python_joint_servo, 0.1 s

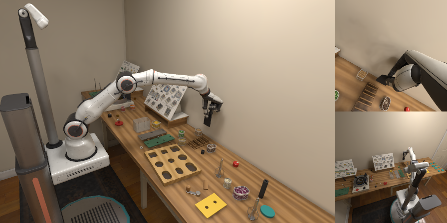R joints 21 42 54 0 55 -41, 838 -252 215, 3 0 -100, 100 -3 3, 0, tips 22 55 176, 23 78 178, 9 64 90, -14 60 80, -31 59 73. Torso joints 530. Base. Camera -73 -1013 748, 54 73 -41, 82 -58 5
arm.servo_j([0.367, 0.734, 0.938, 0.005, 0.966, -0.710])
arm.gripper.move(0.000)
arm.move_thumb(0.022, 0.055, 0.176)
arm.move_index(0.023, 0.078, 0.178)
arm.move_middle(0.009, 0.064, 0.090)
arm.move_ring(-0.014, 0.060, 0.080)
arm.move_little(-0.031, 0.059, 0.073)
torso.move(0.530)
base.move(0.000, 0.000, 0.000)

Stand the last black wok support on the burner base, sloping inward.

arm.servo_j([0.361, 0.726, 0.889, -0.046, 1.030, -0.686])
arm.move_thumb(0.023, 0.070, 0.171)
arm.move_index(0.026, 0.063, 0.172)
arm.move_middle(0.009, 0.063, 0.090)
arm.move_ring(-0.014, 0.061, 0.079)
arm.move_little(-0.030, 0.059, 0.073)
